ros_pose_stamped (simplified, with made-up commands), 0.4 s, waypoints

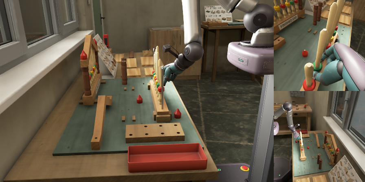R 448 -79 135, 48 3 -88, 8 -100 1, 12, tips 15 27 124, 16 64 126, 7 45 62, -10 42 56, -22 42 51. Base. Camera 583 987 510, -2 -94 -35, -100 3 -3
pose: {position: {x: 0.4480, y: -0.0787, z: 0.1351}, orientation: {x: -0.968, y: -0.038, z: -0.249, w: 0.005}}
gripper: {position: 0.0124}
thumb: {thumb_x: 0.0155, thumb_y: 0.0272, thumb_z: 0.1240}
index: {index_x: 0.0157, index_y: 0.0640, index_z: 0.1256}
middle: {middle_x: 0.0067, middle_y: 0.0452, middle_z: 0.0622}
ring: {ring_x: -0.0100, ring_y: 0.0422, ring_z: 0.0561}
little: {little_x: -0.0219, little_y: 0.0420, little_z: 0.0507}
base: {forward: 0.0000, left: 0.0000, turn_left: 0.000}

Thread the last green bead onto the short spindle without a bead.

pose: {position: {x: 0.4484, y: -0.0787, z: 0.1348}, orientation: {x: -0.968, y: -0.039, z: -0.250, w: 0.005}}
gripper: {position: 0.0118}
thumb: {thumb_x: 0.0160, thumb_y: 0.0261, thumb_z: 0.1241}
index: {index_x: 0.0156, index_y: 0.0646, index_z: 0.1256}
middle: {middle_x: 0.0067, middle_y: 0.0453, middle_z: 0.0621}
ring: {ring_x: -0.0095, ring_y: 0.0409, ring_z: 0.0571}
little: {little_x: -0.0215, little_y: 0.0420, little_z: 0.0505}
base: {forward: -0.0001, left: -0.0003, turn_left: 0.000}
